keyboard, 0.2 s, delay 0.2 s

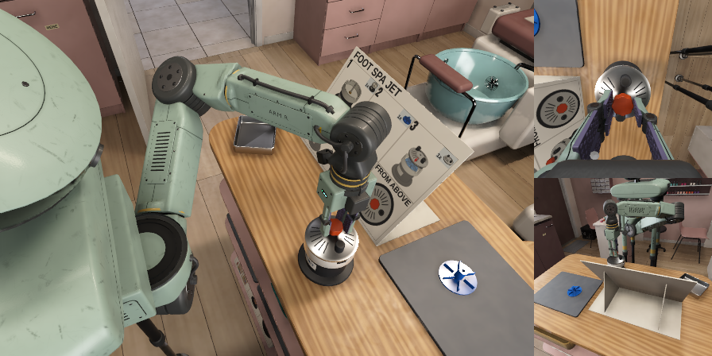R 138 597 388, 0 100 0, -91 0 -41, 32. Base. Camera 752, 0 76 65, 100 0 0

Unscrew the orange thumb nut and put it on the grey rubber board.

> q25 x9
